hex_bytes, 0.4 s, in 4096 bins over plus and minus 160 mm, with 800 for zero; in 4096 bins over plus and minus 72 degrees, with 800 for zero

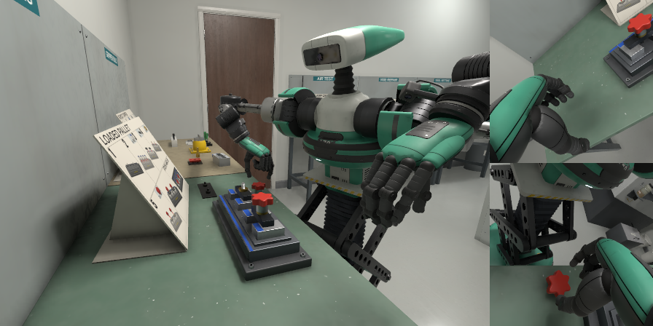R 48 269 827, 0 100 0, 97 0 -25, 34, tips 15 13 124, 15 80 125, 6 44 74, -10 40 66, -21 39 60. L 225 164 343, 0 100 0, 96 0 28, 72, tips 15 -3 125, 21 -90 125, 4 -91 126, -13 -91 122, -28 -92 108. Base. Camera 335, 0 26 96, 100 0 0

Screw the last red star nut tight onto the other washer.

8007FE96B8008017F8A43800800800800800800800800800800800800800800800800800800800800800403800800800800800800800800800800800800800800800800800800
